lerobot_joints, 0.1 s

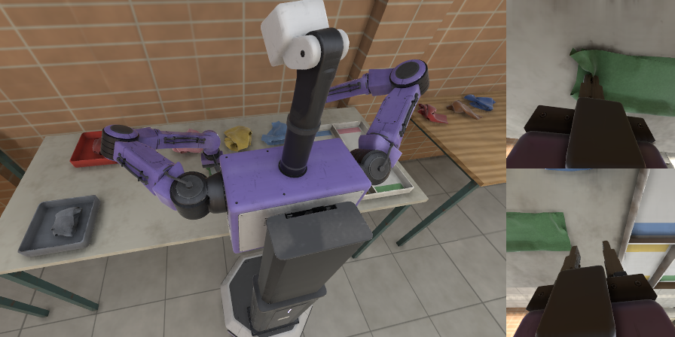R joints 138 41 31 118 -47 -66 61, 441 -216 943, 0 0 -100, 15 -99 0, 44. L joints 99 46 55 114 -77 -72 86, 429 180 815, 1 0 -100, -3 -100 0, 3. Torso joints 754. Base. Camera -283 189 1667, 63 -17 -76, -23 -97 3
{"right_j1.pos": 138.4, "right_j2.pos": 40.6, "right_j3.pos": 30.9, "right_j4.pos": 118.2, "right_j5.pos": -47.1, "right_j6.pos": -66.2, "right_j7.pos": 60.6, "right_grip.pos": 47, "left_j1.pos": 98.7, "left_j2.pos": 46.1, "left_j3.pos": 55.0, "left_j4.pos": 113.8, "left_j5.pos": -76.6, "left_j6.pos": -72.1, "left_j7.pos": 86.1, "left_grip.pos": 3, "t1.pos": 754.2, "forward.pos": 0.0, "left.pos": 0.0, "turn_left.pos": 0.0}

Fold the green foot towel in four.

{"right_j1.pos": 138.3, "right_j2.pos": 40.5, "right_j3.pos": 31.0, "right_j4.pos": 118.1, "right_j5.pos": -47.0, "right_j6.pos": -66.3, "right_j7.pos": 60.6, "right_grip.pos": 47, "left_j1.pos": 98.5, "left_j2.pos": 46.1, "left_j3.pos": 55.0, "left_j4.pos": 113.6, "left_j5.pos": -76.8, "left_j6.pos": -71.8, "left_j7.pos": 85.9, "left_grip.pos": 0, "t1.pos": 754.0, "forward.pos": -0.1, "left.pos": 0.0, "turn_left.pos": 0.0}
